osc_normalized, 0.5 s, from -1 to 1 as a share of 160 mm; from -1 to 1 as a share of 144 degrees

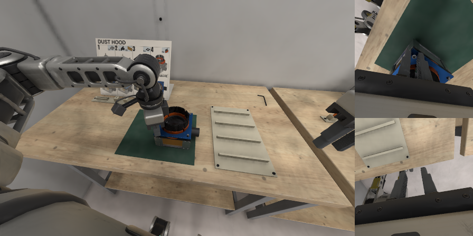R 363 -263 179, 0 0 -100, 14 -99 0, 30. L 345 172 86, 0 0 -100, 84 55 0, 14. Base. Head 17 45. Camera 118 24 409, 67 21 -71, 30 -95 0

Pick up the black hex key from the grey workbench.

[0.000, 0.000, 0.000, 0.000, 0.000, 0.000, 0.45, 0.002, -0.001, 0.363, 0.000, 0.000, 0.000, 0.74, 0.000, 0.000, 0.000, 0.000, 0.000]
